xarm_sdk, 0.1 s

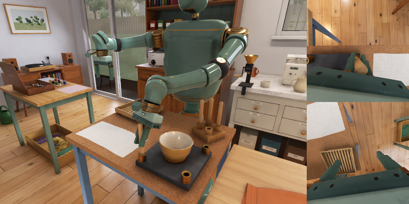R 422 -383 1089, 0 0 -100, 0 -100 0, 110. L 678 101 957, 40 -9 -91, -21 -98 0, 17. Base. Camera 1102 479 1334, -75 -55 -36, -59 81 -1
right.set_servo_cartesian([421.6, -382.8, 1089.0, 180.0, 0.0, 0.1])
right.set_gripper_position(850)
left.set_servo_cartesian([677.9, 101.1, 957.1, -179.9, -24.0, -12.2])
left.set_gripper_position(133)
base.move(0.0, 0.0, 0.0)

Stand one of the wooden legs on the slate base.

right.set_servo_cartesian([421.6, -382.7, 1088.6, 180.0, 0.0, 0.1])
left.set_servo_cartesian([677.4, 101.5, 950.7, -179.8, -24.0, -12.2])
left.set_gripper_position(3)
base.move(0.1, 0.1, 0.0)
